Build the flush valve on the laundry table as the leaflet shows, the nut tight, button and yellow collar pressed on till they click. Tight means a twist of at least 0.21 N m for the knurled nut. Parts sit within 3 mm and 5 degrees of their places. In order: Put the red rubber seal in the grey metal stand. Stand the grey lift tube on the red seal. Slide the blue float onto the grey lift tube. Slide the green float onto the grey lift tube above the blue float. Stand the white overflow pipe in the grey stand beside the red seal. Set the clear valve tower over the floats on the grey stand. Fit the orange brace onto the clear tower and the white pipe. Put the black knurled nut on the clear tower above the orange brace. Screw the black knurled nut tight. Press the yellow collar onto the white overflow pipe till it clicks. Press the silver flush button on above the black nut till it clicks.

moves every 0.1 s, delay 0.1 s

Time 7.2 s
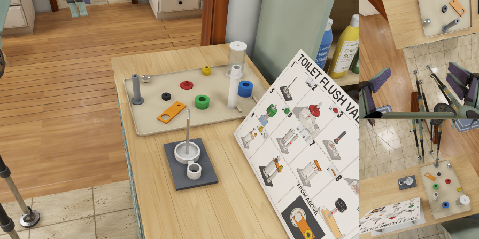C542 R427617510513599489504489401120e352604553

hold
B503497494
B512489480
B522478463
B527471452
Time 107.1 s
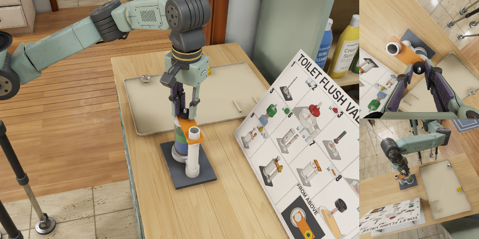C542 R507634408500600500423500563027e455610473

R500500499499553500500
R500500499500554500500
R500500499500554500500
R499500499500554499500
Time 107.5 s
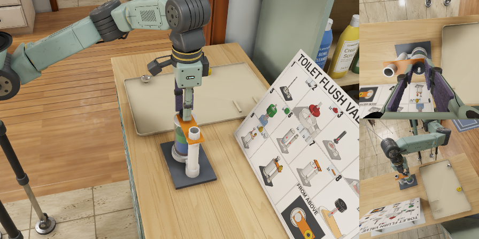C542 R507634408500600500492500600027e455609473

R499500499500553499500
R500500499500551500500
R500500500500532500500
hold
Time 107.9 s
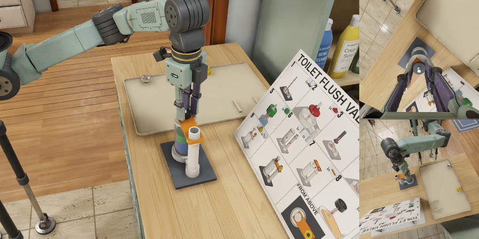C542 R507634408501600500566500575027e456612473

hold
R500500500500500500500
hold
R500500500500497500514
R500500499500478500509
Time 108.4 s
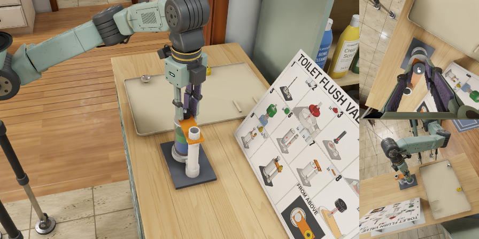C542 R507634408501600499573500569027e456612473

R500500499500459500500
R500499500500450501500
R500499501500448501500
R500500500500449500500
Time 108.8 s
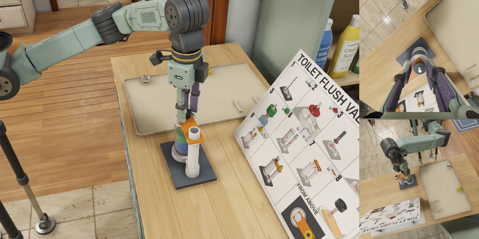C542 R507634408500600500530500595036e455610473

R500501500500448500500
R500500500499448500500
R500499500499448500500
R500500501500448500500
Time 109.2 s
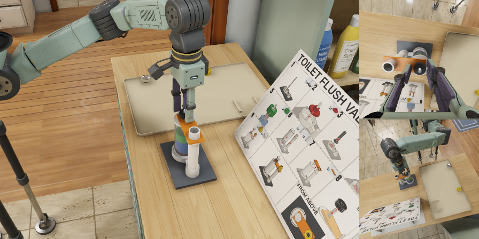C542 R507634408500600499455501589036e454608474

R500500501500448501500
R501500500500448501500
R501500500500448500500
R500500500500448500500
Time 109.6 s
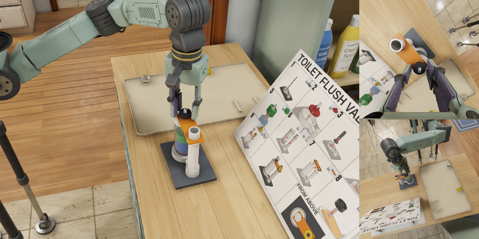C542 R507634408500600499405500532036e453604474

R499499501499448500500
R500500501500449500500
R500500500500448500500
R500500499500449500500
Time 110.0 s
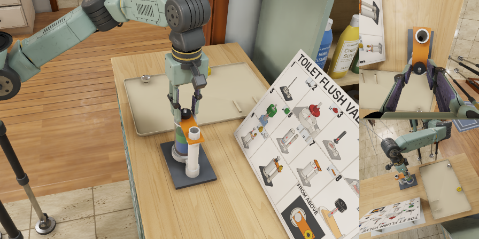C542 R507634408500600500410500456036e451601474

R500500500500449500500e499499500
R500500500499448500500
R500500500499448501500e498498501
R499499500500448501500e500501500
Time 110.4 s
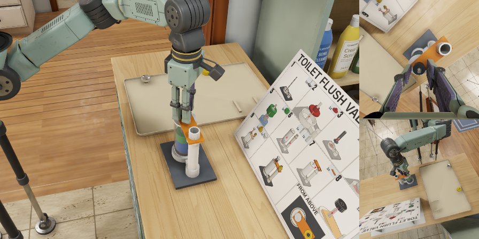C542 R507634408501600499466500406036e450599474

R500500500500449500500
R500501500500448500500e500501501
R500500500500448500500e502503500
R500500500500449501500
